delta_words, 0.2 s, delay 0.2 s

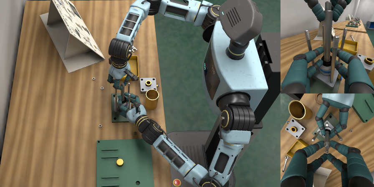R -26 1261 857, 0 100 0, -67 0 -75, 9, tips 18 -12 130, 19 12 130, -19 5 130, -19 -5 130. L -5 1351 832, -53 18 83, 84 0 54, 14, tips 18 15 131, 19 -15 131, -19 -19 132, -19 19 132. Base. Camera 1447, 4 84 54, 100 -5 0

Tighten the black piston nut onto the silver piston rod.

R left 1 down 3 tipaway 0 close 9t500499500i500501500m500504500r500496500 L right 8 near 4 ccw 5 tipleft 1 open 42t500525500i500475500m500489498r500510498 B500500500
